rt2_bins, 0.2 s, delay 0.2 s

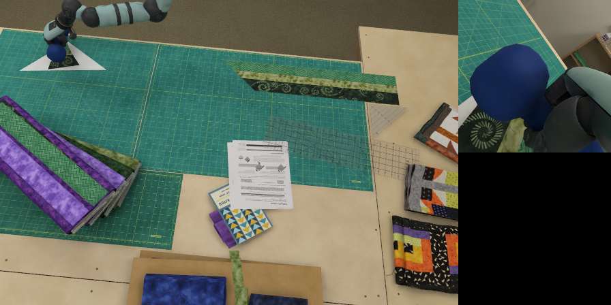R 199 -558 57, -16 -5 -99, 29 -96 0, 0, tips 15 39 121, 21 54 124, 5 49 123, -12 58 122, -32 68 109. Base. Camera 1276 209 1296, -47 -1 -88, -9 99 4

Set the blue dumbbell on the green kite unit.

0 128 128 124 126 133 128 255 128 128 128 128 128 128 128 128 128 128 128 128 128 128 128 128 128 128
